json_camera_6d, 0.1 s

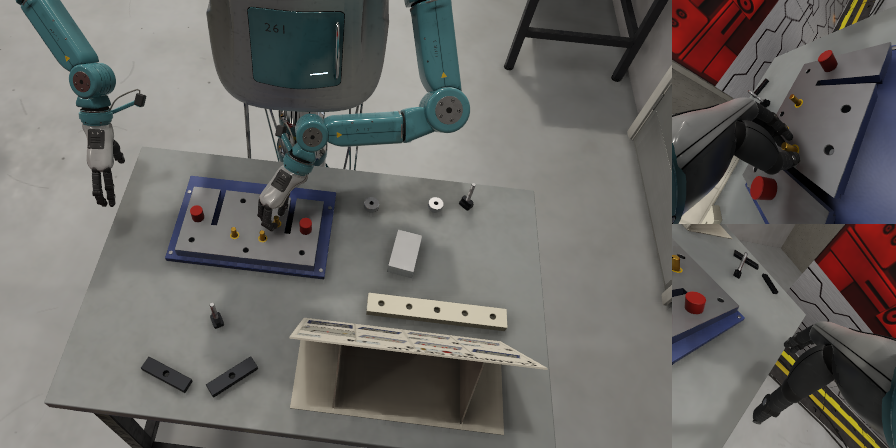R -488 -97 1306, -4 54 84, -3 84 -54, 96, tips 15 -12 123, 21 106 124, 4 106 125. L -136 -17 1336, -6 58 81, 59 -63 50, 21, tips 15 -29 124, 22 -65 126, 4 -65 125. Base. Camera 1180, 4 -54 -84
{"right": {"position": [-0.488, -0.097, 1.306], "rotation": [0.999, 0.045, 0.015, -0.029, 0.839, -0.544], "gripper": 0.096, "thumb": [0.015, -0.012, 0.123], "index": [0.021, 0.106, 0.124], "middle": [0.004, 0.106, 0.125]}, "left": {"position": [-0.136, -0.017, 1.336], "rotation": [-0.803, -0.510, 0.309, 0.594, -0.633, 0.496], "gripper": 0.021, "thumb": [0.015, -0.029, 0.124], "index": [0.022, -0.065, 0.126], "middle": [0.004, -0.065, 0.125]}, "base": [0.000, 0.000, 0.000]}

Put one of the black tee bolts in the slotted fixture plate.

{"right": {"position": [-0.487, -0.097, 1.307], "rotation": [0.999, 0.045, 0.015, -0.029, 0.839, -0.544], "gripper": 0.096, "thumb": [0.015, -0.012, 0.123], "index": [0.021, 0.106, 0.124], "middle": [0.004, 0.106, 0.125]}, "left": {"position": [-0.136, -0.021, 1.331], "rotation": [-0.803, -0.510, 0.309, 0.594, -0.633, 0.496], "gripper": 0.022, "thumb": [0.015, -0.029, 0.124], "index": [0.022, -0.065, 0.126], "middle": [0.004, -0.065, 0.125]}, "base": [0.000, 0.000, 0.000]}
